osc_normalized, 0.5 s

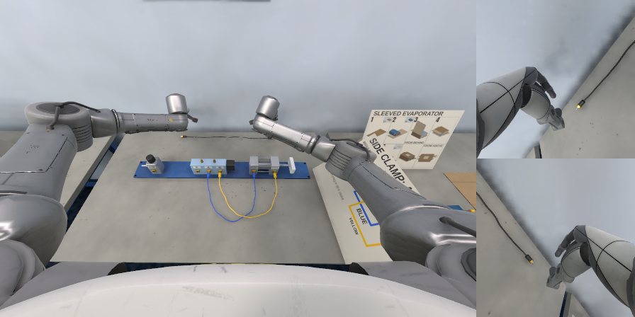R 780 -187 131, 0 -44 -90, 100 6 -3, 14, tips 16 29 122, 18 72 124, 6 47 80, -11 43 71. L 798 312 132, 2 44 -90, -100 9 2, 14, tips 16 -29 122, 18 -72 123, 7 -47 80, -11 -44 71. Base. Head 0 53. Camera 132 1 713, 59 0 -80, 0 -100 0

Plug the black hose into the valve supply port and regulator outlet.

[0.158, -0.031, -0.385, 0.017, -0.020, -0.137, 0.72, 0.000, 0.000, 0.000, 0.000, 0.000, 0.000, 0.000, 0.000, 0.000, 0.000, 0.000, 0.000, 0.130, 0.097, -0.385, -0.028, -0.019, 0.129, 0.73, 0.000, 0.000, 0.000, 0.000, 0.000, 0.000, 0.000, 0.000, 0.000, 0.000, 0.000, 0.000, 0.000, 0.000, 0.000, 0.000, 0.000]
